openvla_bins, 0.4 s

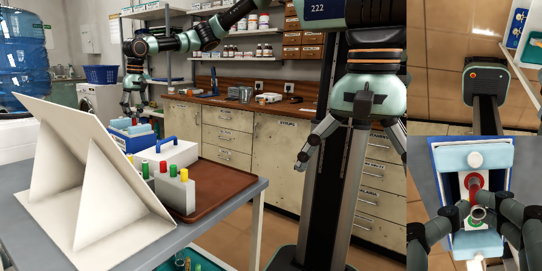R -256 -81 973, -8 96 26, -74 12 -66, 5, tips 0 -11 145, 12 9 145, -12 12 147. L 221 58 385, 0 96 28, -80 -17 57, 126, tips 0 75 145, 12 -74 147, -12 -74 147. Base. Camera 1201, 0 -96 -28

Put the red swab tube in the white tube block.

128 132 129 128 128 128 0 128 128 128 128 128 128 128 128 128 128 128 128 128 128 128 255 128 128 128 128 128 128 128 128 128 128 128 128
